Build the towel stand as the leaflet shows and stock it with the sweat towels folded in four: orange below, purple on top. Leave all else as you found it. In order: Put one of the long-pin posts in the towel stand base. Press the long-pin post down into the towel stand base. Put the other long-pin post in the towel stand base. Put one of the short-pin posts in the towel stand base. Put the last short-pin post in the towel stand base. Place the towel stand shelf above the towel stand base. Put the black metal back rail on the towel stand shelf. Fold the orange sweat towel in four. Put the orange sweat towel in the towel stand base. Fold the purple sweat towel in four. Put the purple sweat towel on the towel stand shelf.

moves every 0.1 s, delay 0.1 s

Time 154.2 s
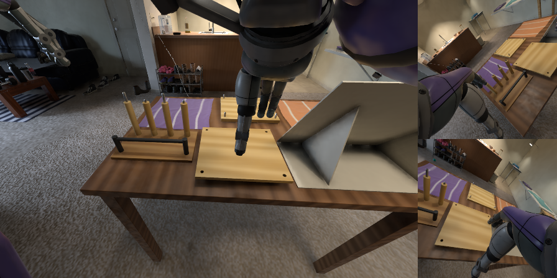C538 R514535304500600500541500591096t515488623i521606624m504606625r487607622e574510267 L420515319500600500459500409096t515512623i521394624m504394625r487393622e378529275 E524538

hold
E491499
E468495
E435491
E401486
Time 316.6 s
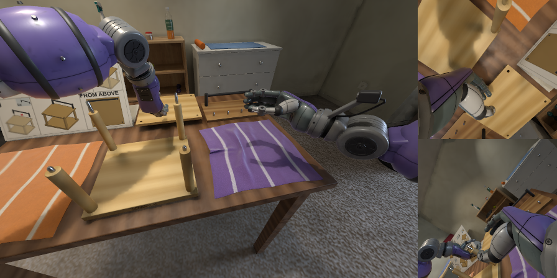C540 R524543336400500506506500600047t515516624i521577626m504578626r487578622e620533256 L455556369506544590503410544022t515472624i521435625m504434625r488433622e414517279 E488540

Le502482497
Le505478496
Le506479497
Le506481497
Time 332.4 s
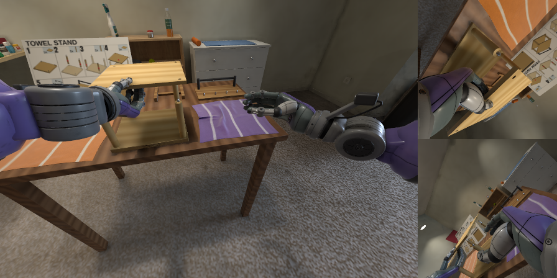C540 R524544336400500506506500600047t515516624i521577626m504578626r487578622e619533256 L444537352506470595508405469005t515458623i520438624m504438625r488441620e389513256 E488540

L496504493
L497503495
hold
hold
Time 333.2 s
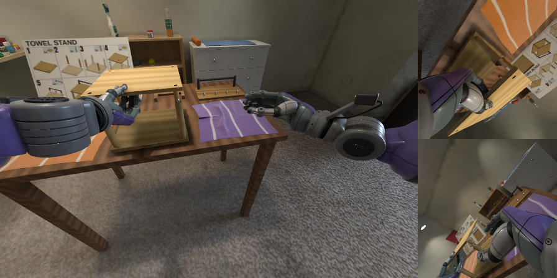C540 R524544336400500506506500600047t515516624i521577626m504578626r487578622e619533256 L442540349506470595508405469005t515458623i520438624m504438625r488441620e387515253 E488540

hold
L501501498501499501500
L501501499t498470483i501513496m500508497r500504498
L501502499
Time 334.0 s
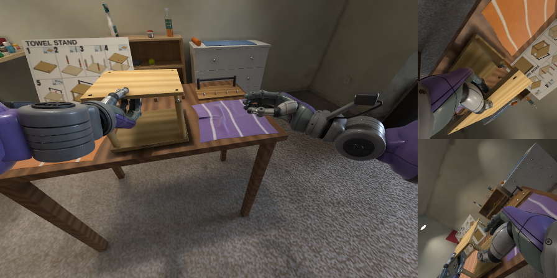C540 R524544336400500506506500600047t515516624i521577626m504578626r487578622e619533256 L442542348505470595510405470006t514458623i522438624m504438625r488441620e387516254 E488540

L499502500
L499502500
hold
hold
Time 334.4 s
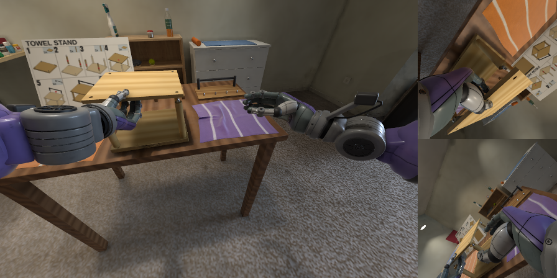C540 R524544336400500506506500600047t515516624i521577626m504578626r487578622e619533256 L442543348505470595510405470006t514458623i522438624m504438625r488441620e387516254 E488540

hold
hold
hold
L500498501t500470484
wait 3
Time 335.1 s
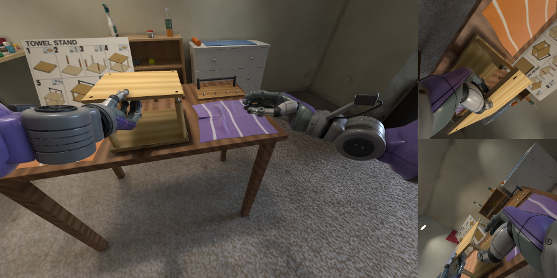C540 R524544336400500506506500600047t515516624i521577626m504578626r487578622e619533256 L442543348505470595510405470006t515458623i522438624m504438625r488441620e387516254 E488540

L501499499
L501500499
L500502499
L500503499
L500503500
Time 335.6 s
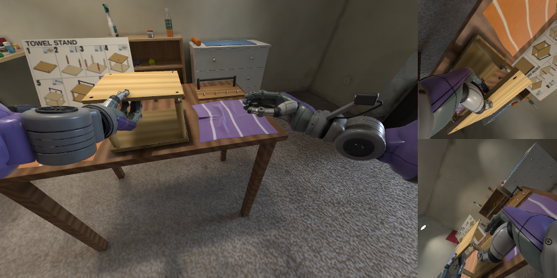C540 R524544336400500506506500600047t515516624i521577626m504578626r487578622e619533256 L442543348505470595510405470006t515458623i522438624m504438625r488441620e387517254 E488540

L500503500
L500503500
L500502500
hold
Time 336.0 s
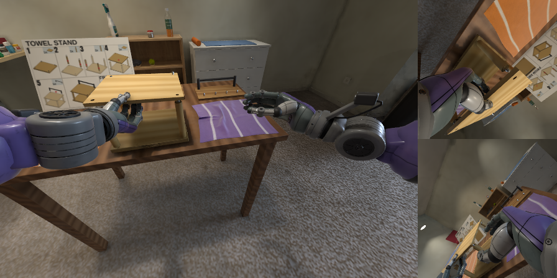C540 R524544336400500506506500600047t515516624i521577626m504578626r487578622e619533256 L442545348505470595510405470006t515458623i522438624m504438625r488441620e387518255 E488540

hold
hold
L501500500502500499500
L501501500502501498500t501470483
L500502500502501498500
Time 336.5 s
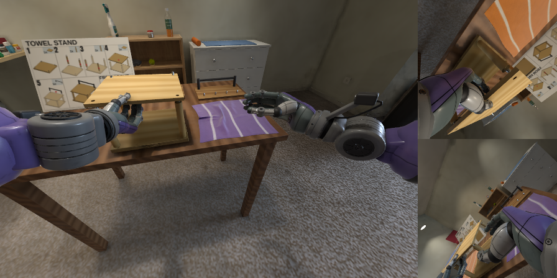C540 R524544336400500506506500600047t515516624i521577626m504578626r487578622e619533256 L442546348505470595510405469006t515458623i522438624m504438625r488441620e387518255 E488540

L499502500502500498500
L500502500
L500502500
L500502500
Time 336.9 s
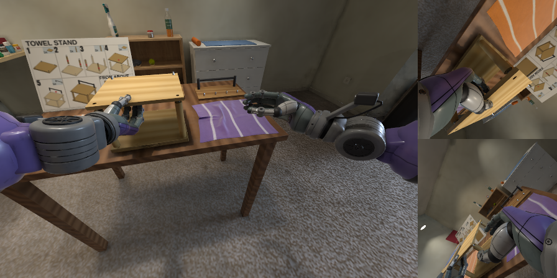C540 R524544336400500506506500600047t515516624i521577626m504578626r487578622e619533256 L442547348505469595507405469006t515458623i522438624m504438625r488441620e387519255 E488540

L500502500
L500502500502500500500
L500503500
L500503500
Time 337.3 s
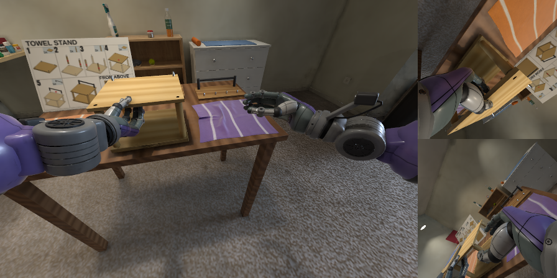C540 R524544336400500506506500600047t515516624i521577626m504578626r487578622e619533256 L442548348505468595507405468006t515458623i522438624m504438625r488441620e387520255 E488540

L500502501
hold
hold
hold
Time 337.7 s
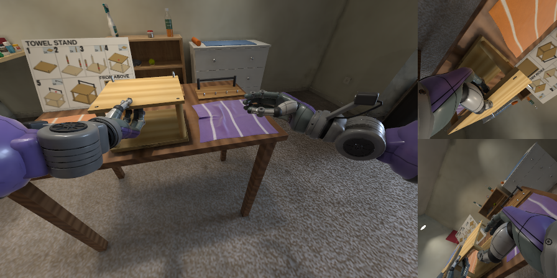C540 R524544336400500506506500600047t515516624i521577626m504578626r487578622e619533256 L442549348505468595507406468006t515458623i522438624m504438625r488441620e387521255 E488540

L500500499500500499500t500484493i499507498m500504499r500503499
Lt500501500i500501500m500501500r500501500
Li500499500m500499500r500499500
Lt500501500i500498500m500498500r500498500
Lt500501500i500498500m500497500r500497500
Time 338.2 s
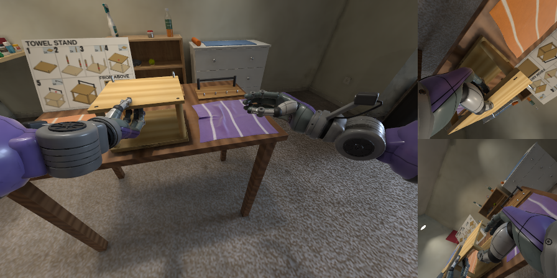C540 R524544336400500506506500600047t515516624i521577626m504578626r487578622e619533256 L442549348504469595506405468009t515461624i522436625m504437625r488440620e387521255 E488540

Lt500502500i500497500m500497500r500497500
Lt500513500i500490500m500491500r500491501
Lt500519500i499484500m500487500r500485501
Li499489500m500491500r500488501
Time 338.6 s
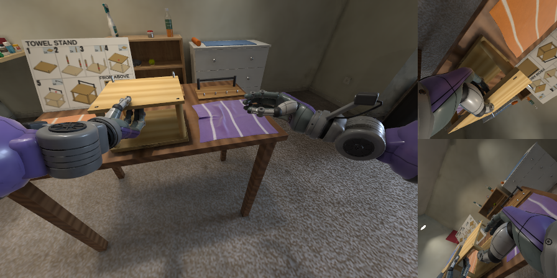C540 R524544336400500506506500600047t515516624i521577626m504578626r487578622e619533256 L442549348504468595506405468024t515468624i522429625m504430625r488433621e387521255 E488540

Lt500509500i499496500m500497500r500495501
Li500502500m500501500
Li500504501
hold
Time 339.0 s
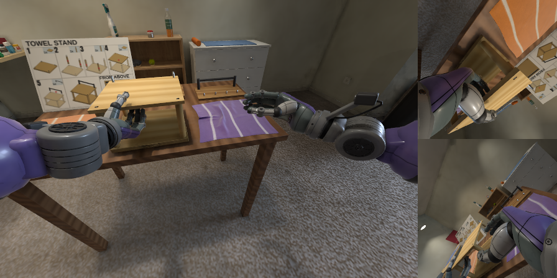C540 R524544336400500506506500600047t515516624i521577626m504578626r487578622e619533256 L442549348504468595506405468042t515481624i521423625m504425625r488425622e387521255 E488540

hold
R500500502501500498500 L501500492
R501500504501501496500 L501500484
R501500506502501495500 L501500479
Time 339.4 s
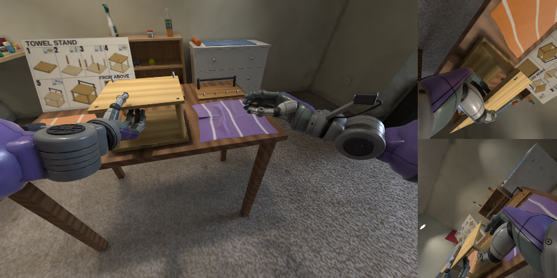C540 R524544337400502506506500600047t515516624i521577626m504578626r487578622e619533257 L442549346504468595506405468041t515481624i521425626m504425625r488425622e386521255 E488540

R500500507502501494500 L501501479e495498492
R500500508503501493500 L501501480
R501500508503501493500 L500500481
R501500508502501492500 L498500486499498497500
